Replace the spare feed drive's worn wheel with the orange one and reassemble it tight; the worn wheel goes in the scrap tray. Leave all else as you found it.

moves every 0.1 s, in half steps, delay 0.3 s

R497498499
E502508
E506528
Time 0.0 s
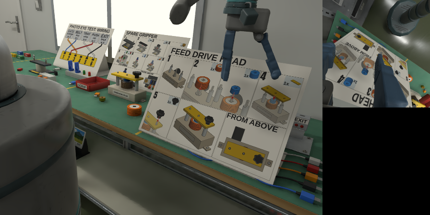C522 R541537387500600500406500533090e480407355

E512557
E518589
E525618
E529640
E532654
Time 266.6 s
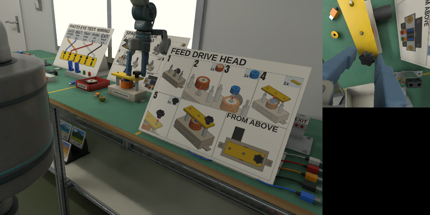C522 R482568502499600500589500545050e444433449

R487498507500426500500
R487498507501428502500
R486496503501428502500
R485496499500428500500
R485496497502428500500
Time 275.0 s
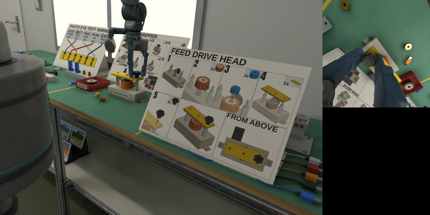C522 R473568499500600500400500502034e440429449

R504494498500532500500
R504496499500544500500
R504496499500550500500
R504496499500550500500
R504496498500538500500
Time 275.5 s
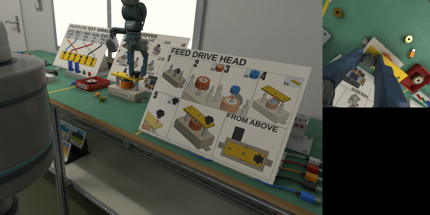C522 R473568500500600500402500521034e440430449

R504496495500526500500
R504496495500518500500
R504496495500518500500
R504496495500518500500
R504496495500520500500
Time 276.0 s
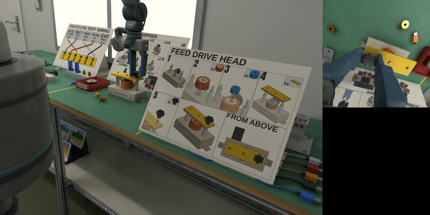C522 R474568502500600500418500557034e440430450

R503496495500530500500
R506496495500544500500
R507496496500552500500
R508496494500550500500
R506496492500538500500
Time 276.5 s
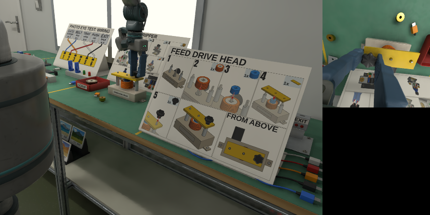C522 R474568503500600500433500574034e440431450

R505496491500524500500
R502496490500518500500
R504496491500518500500
R504496491500518500500
R503496491500520500500
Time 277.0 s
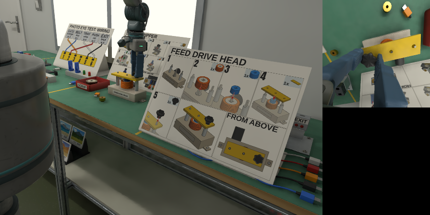C522 R475568503500600500462500592034e441431450

R505496491500532500500
R506496491500544500500
R506496491500550500500
R507496491500552500500
R506496490500552500500
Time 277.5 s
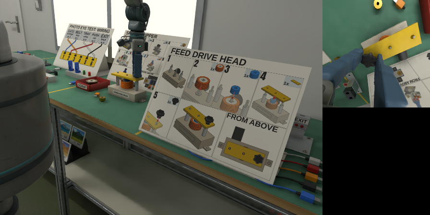C522 R476568504500600500481500598034e441432450

R507494489500552500500
R506494489500552500500
R507496488500552500500
R506496487500550500500
R505496488500550500500
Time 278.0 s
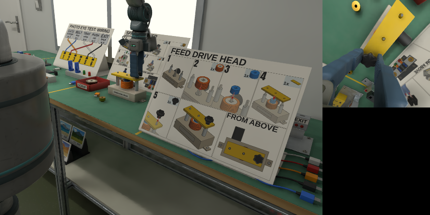C522 R478568504500600500528500596034e442432450

R506496487500552500500
R504494486500552500500
R503494486500550500500
R503494484500550500500
R501494484500550500500
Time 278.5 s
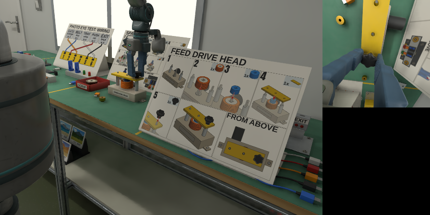C522 R480568503500600500573500568034e443433449

R502492485500550500500
R500492485500550500500
R501492485500550500500
R499492485500544500500
R498494486500536500500
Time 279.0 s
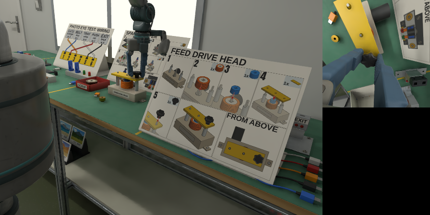C522 R481568501500600500595500531034e444432448

R499494488498526500500
R498494490498518500500
hold
R497494492500502500500
hold
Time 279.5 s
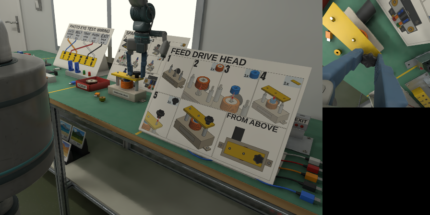C522 R482568499500600500600500492034e444431448

hold
R500498498500500500500
hold
hold
hold
R500498498500500500500
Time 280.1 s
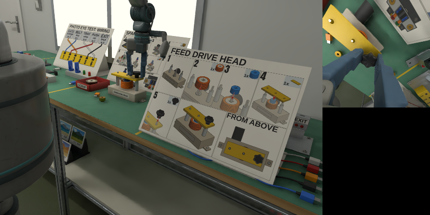C522 R482568499500600500599500488034e444432448

hold
hold
hold
R500498498500500500514
R500498498500500500508
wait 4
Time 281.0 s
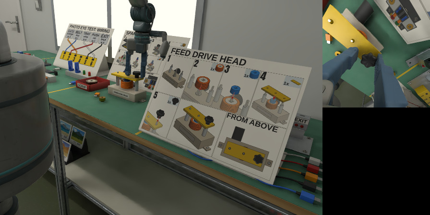C522 R482568499500600500599500488049e444432448

R498498500500500500508
R500496496500498500500
R503494490498498500500
R505492489498498500500
R505494493
R504496500500492500500
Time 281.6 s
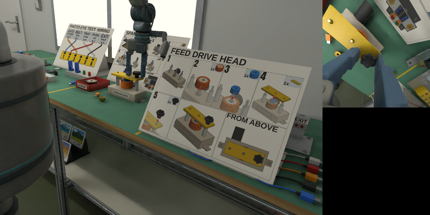C522 R482568499500600500599500488049e444432448

R502498502500484500500
R501498506500472500500
R498498508500460500500
R496498510500446500500
R495498512502434500500
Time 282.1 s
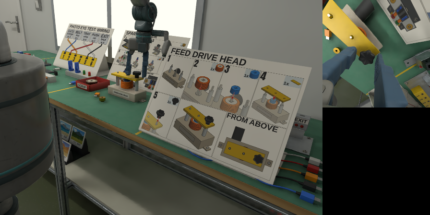C522 R483568498500600499600500495051e445432447

R493496513502428500500
R492496512500428500500
R490496511500428500500
R489498509500428500500
R486498506501428501500
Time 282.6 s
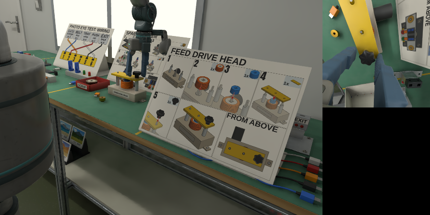C522 R482568501500600500589500546051e444433449

R485498504501426502500
R485496502500426500500
R486496502500428500500
R484496500500428500500
R484498498500428502500
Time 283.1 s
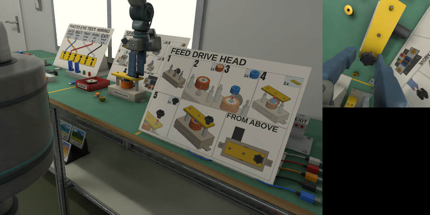C522 R480568504500600499546501589051e443433450

R484498496502428502500
R485498494502428500500
R486496492500426500500
R486498492500426500500
R488498490500428500500
